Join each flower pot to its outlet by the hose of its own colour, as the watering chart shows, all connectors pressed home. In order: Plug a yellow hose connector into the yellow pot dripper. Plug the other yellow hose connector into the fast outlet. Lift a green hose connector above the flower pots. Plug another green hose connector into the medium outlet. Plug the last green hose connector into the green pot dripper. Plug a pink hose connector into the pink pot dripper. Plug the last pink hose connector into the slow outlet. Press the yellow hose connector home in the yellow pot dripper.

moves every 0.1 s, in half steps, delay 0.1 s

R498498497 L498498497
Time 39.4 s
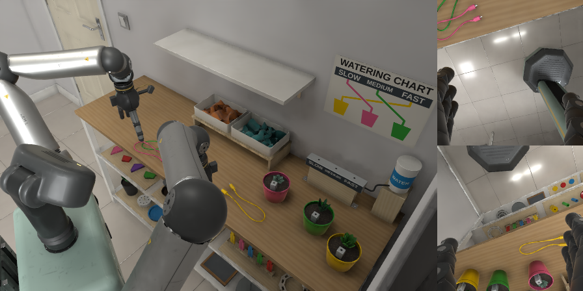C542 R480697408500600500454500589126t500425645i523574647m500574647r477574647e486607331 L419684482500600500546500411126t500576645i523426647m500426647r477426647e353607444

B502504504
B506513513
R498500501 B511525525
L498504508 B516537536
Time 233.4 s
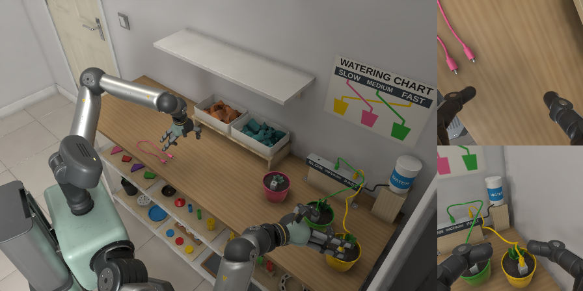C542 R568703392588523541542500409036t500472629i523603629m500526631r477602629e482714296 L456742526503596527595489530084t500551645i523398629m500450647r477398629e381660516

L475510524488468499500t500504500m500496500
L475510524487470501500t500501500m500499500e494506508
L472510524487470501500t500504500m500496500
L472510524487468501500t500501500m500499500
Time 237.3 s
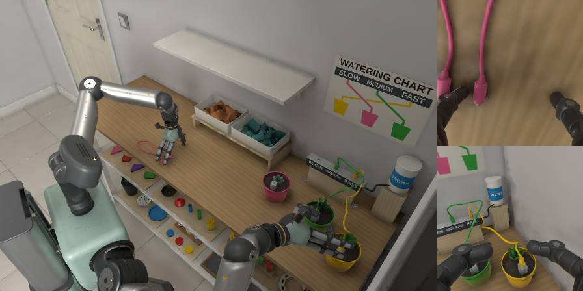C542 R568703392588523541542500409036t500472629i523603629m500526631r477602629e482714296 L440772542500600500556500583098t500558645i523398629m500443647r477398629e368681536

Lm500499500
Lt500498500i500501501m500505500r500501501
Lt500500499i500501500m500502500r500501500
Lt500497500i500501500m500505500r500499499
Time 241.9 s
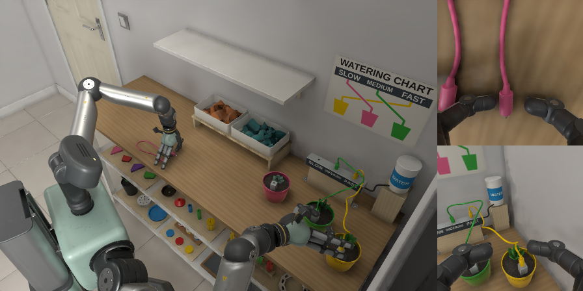C542 R568703392588523541542500409036t500472629i523603629m500526631r477602629e482714296 L438775539500600500556500583028t500525629i523400632m500479630r477399630e366682537

L495500496t500498500i500498498m500502500r500499500
L495498496i500498498m500501500r500498499
L494498498t500497500i500499499m500503500r500499500
Lt500496500
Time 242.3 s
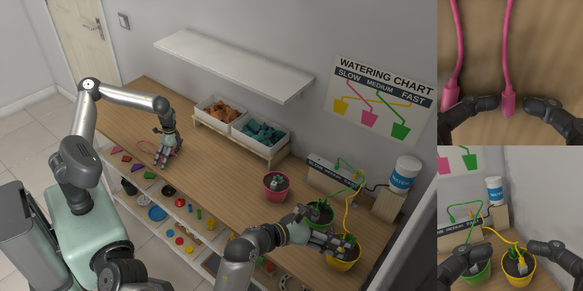C542 R568703392588523541542500409036t500472629i523603629m500526631r477602629e482714296 L437776538500600500556500583024t500522629i523398629m500481630r477397629e366683537

Lt500499499i500501501m500502499r500501501
Lt500499500i500499500m500501501
Lt500497500m500504501
Lt500496500m500504501
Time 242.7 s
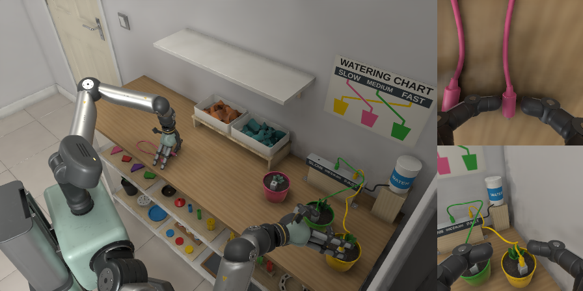C542 R568703392588523541542500409036t500472629i523603629m500526631r477602629e482714296 L437776538500600500556500583019t500520629i523397629m500483631r477398629e365683537

Lt500495500m500505500
Lt500495500m500506500
Lm500505500
Lt500500499i500500499m500502498
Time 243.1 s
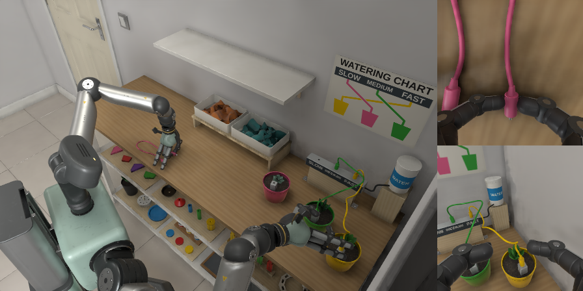C542 R568703392588523541542500409036t500472629i523603629m500526631r477602629e482714296 L437776538500600500556500583011t500516630i523398630m500488632r477398629e366683537

Lt500499498i500501501m500505496r500502501
Lt500497496i500505504m500508494r500505505
Lt500496497i500506505r500506505
Lt500495498i500508506m500508497r500506505
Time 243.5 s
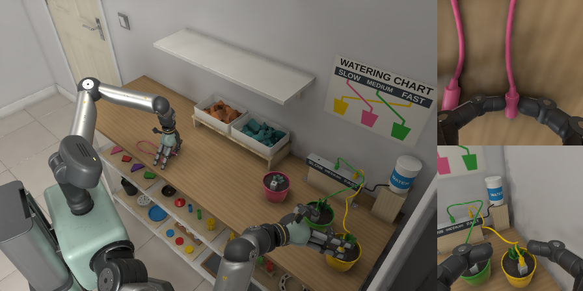C542 R568703392588523541542500409036t500472629i523603629m500526631r477602629e482714296 L437776538500600500556500583010t500517628i523402633m500489629r477402633e366683537

Lm500507497r500506505
Lt500495498i500507505r500506505
Li500507505r500507505
hold
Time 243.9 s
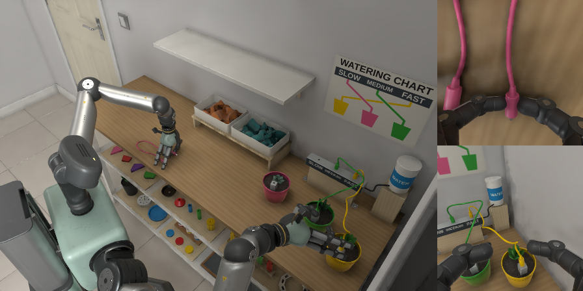C542 R568703392589523541542500409036t500472629i523603629m500526631r477602629e482714296 L437775538500600500556500583010t500516629i523405636m500489630r477405636e366683537

Lt500494497i500507505m500509496
Lt500491495i500506504m500514492
L499502502t500490494m500515491r500506504
L499498502t500489494m500516490r500507504
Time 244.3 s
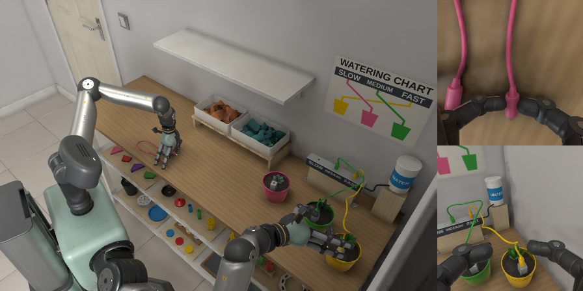C542 R568703392588523541542500409036t500472629i523603629m500526631r477602629e482714296 L437775538499600499556501583009t500516628i523407637m500490630r477407637e366682537

L499492502i500506504m500516491
R496498502 L499488502i500506504r500507504
R494500505 L500480500i500505503r500507504
R492500511501498498500 L498460499r500507504
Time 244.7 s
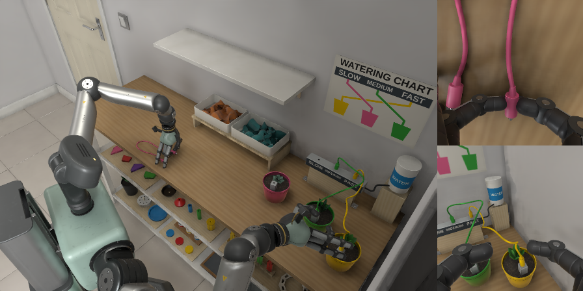C542 R567703392588523541542500409036t500472629i523603629m500526631r477602629e482714297 L437773538500600500556500583008t500515628i523413641m500490630r477414641e365682536

R491502516 L497438498
R488504516500498497500 L498436496503512502500i500503501r500505502
R487504518500498497500 L501442496505526504500e510462475
R486506519501498498500 L504448491506532502500i500503501
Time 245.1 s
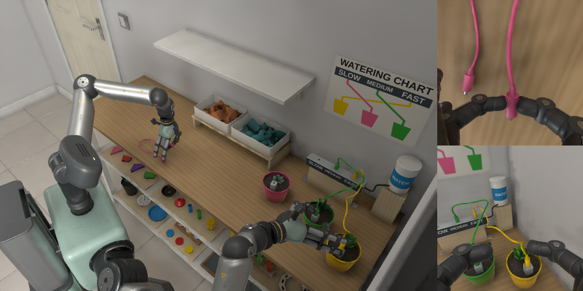C542 R565704396588521542543500410036t500472629i523603629m500526631r477602629e483713297 L437760538499600502564499577008t500515628i523417643m500490630r477421645e365675532

R486504519502498497500 L507454487506532502500i500504502r500502501
R484504518502498497500 L510460483506532505500i500505502
R487504518501498498500 L514464481506532505500
R489506519501498498500 L517466480508534503500
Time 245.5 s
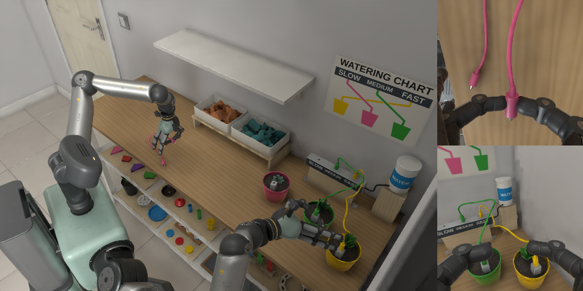C542 R563706400588519543544500410036t500472629i523603629m500526631r477602629e483713298 L440751534498600507581497559008t500515628i523422645m500490630r477423645e368669527

R487506518501498498500 L518468479506534502500
R486504519502498497500 L517470473505532504500e521472471
R486504519e502490504 L517470470505532504500
R486506519500496497500 L520470470506532502500
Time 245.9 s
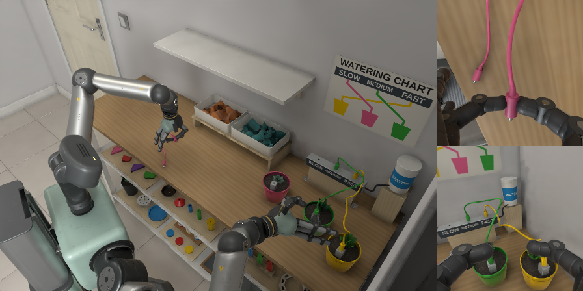C542 R561708405588518545545501411036t500472629i523603629m500526631r477602629e484711299 L444744529498599512593497537008t500515628i523423645m500490630r477423645e371663521

R487502518 L523470472506534502500
R489506519501498498500 L523470472508532503500
R488504521502498497500 L524468473508532503500
R486504522 L523466472506532502500
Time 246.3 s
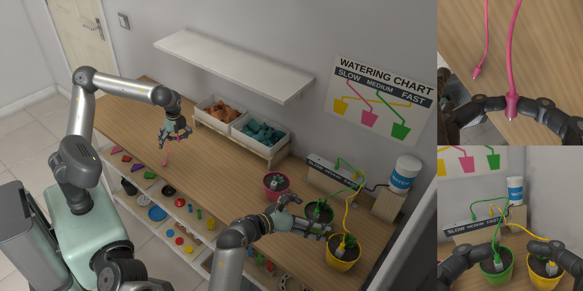C542 R559709409587515547547500412036t500472629i523603629m500526631r477602629e485710301 L450738523500598518599498513008t500515628i523423645m500490630r477423645e376658515

R486504522501498498500 L522462474506534502500
R488504521501498498500 L519458477507532500500
R488504521501498498500 L521454478510530500500
R486504522501496496500 L523450482512530497500e503476458
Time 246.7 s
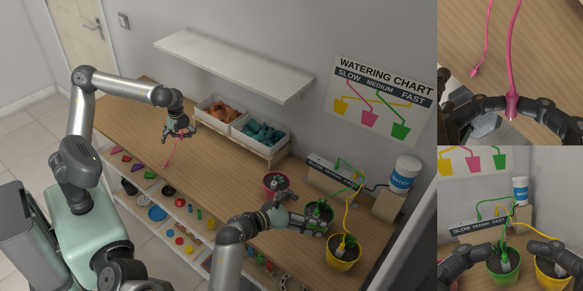C542 R557710414587514548548500412036t500472629i523603629m500526631r477602629e487709303 L455729518504597523599499488008t500515628i523423645m500490630r477423645e378653508

R488506521 L525446486514530495500
R487506518501498498500 L525442489515530493500
R485504521502498497500 L528438488515530493500
R486504522 L530440490515530493500
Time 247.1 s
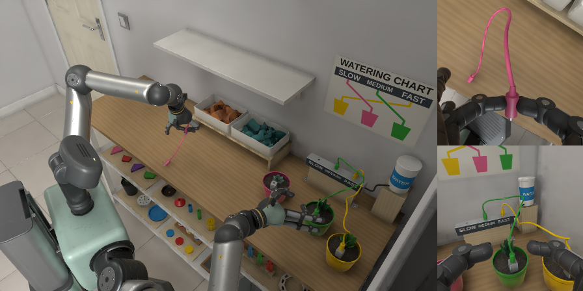C542 R554712418586512550550500413036t500472629i523603629m500526631r477602629e489709305 L461716515514594532594497466008t500515628i523423645m500490630r477423645e376648500

R489506519501498498500 L531440488515530493500
R489506519501498498500 L531440485515530493500
R486506519501498498500e508488513 L531438481515530493500
R486504522 L532438479515528493500
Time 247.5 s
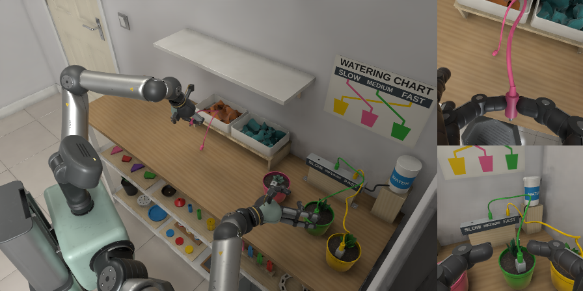C542 R553713422586511551551500414036t500472629i523603629m500526631r477602629e491707307 L469703511526589537583498445008t500515628i523423645m500490630r477423645e375645493

R486504522 L530440475515528493500
R488506523501498498500 L531442471514528488500
R489504522 L534442463512528484500e492500501
R488504521 L535444459510528483500
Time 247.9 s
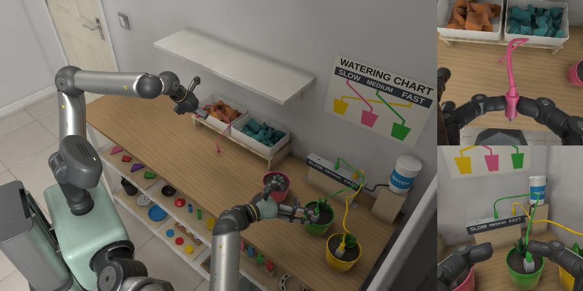C542 R551715427585509552552500414036t500472629i523603629m500526631r477602629e493705311 L477691504541583539570498429008t500515628i523423645m500490630r477423645e374644489

R486506522 L539444457510528483500
R488506521 L540444455510526483500e508504506
R488504521500500497500 L541444451510526483500
R489504522 L544448450510524483500
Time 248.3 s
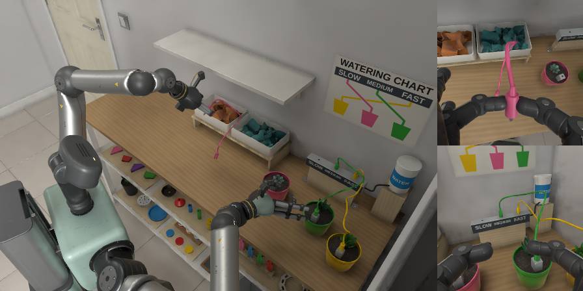C542 R549716432585509552552500414036t500472629i523603629m500526631r477602629e496703316 L487678494558574534554497416008t500515628i523423645m500490630r477423645e375644490

R489506522501498498500 L547450445510524483500e525506503
R488504521 L547454445509526484500
R488506521 L549458449509526484500e529508508
R486504522 L550460448510526483500e532510511
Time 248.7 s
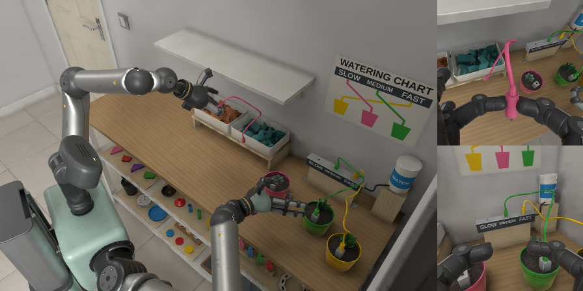C542 R547718436585508552553500415036t500472629i523603629m500526631r477602629e498701321 L498668482572564527536498407008t500515628i523423645m500490630r477423645e380645489

R486506522501498498500 L550464448510526483500e538514513
R489506522 L553470447507524483500e542516511
R490506520 L556474447506520482500
R489506522501500498500 L560478447505518484500
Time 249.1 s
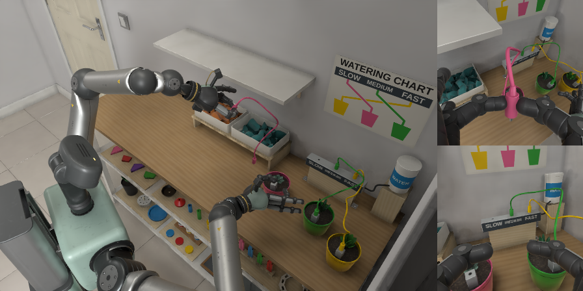C542 R545720441584507553553500415036t500472629i523603629m500526631r477602629e500700325 L511661470583553517520500402008t500515628i523423645m500490630r477423645e388647490

R486506522 L562480449503516485500
R489506522e507490527 L566484454501514486500
R490506520500498497500 L565486458501512486500
R491504519 L556490464501510488500
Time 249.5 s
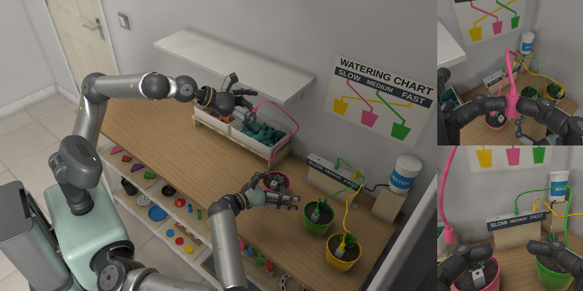C542 R544722446584506554554500416036t500472629i523603629m500526631r477602629e502699330 L526658459589544508509500400008t500515628i523423645m500490630r477423645e398649485

R492502514 L542494469501508491500
R493500510 L528494478500506493500
R493498507 L519496487499504494500
R494498505 L511496491501504496500
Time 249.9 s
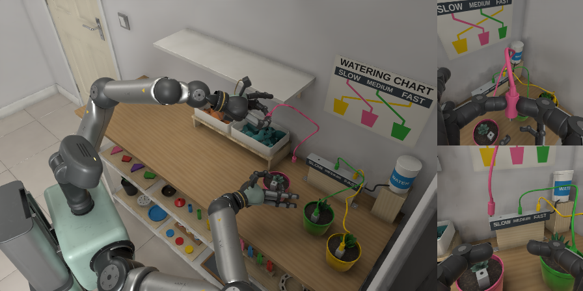C542 R543723448584506554554500416036t500472629i523603629m500526631r477602629e503699333 L534657453592540504504500400008t500515628i523423645m500490630r477423645e403651482

R495498504 L506496495
L504496495
R494498501 L502496497500500497500
hold
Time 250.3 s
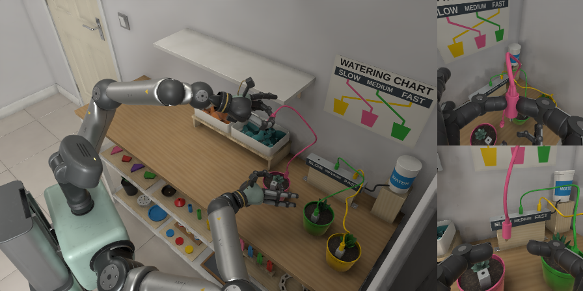C542 R543723448584506554554500416036t500472629i523603629m500526631r477602629e503699334 L536657452592539503503501400008t500515628i523423645m500490630r477423645e405652481

hold
hold
hold
hold
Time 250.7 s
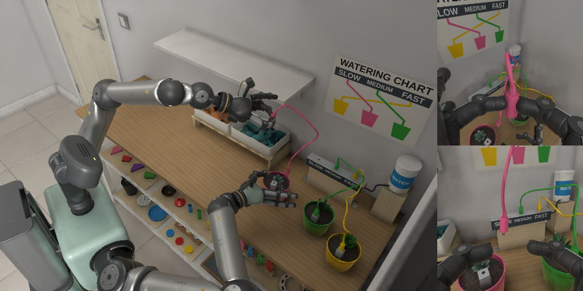C542 R543723448584506554554500416036t500472629i523603629m500526631r477602629e503699334 L536656452592538503503501400008t500515628i523423645m500490630r477423645e404652481

L494498501
hold
R496496502
hold
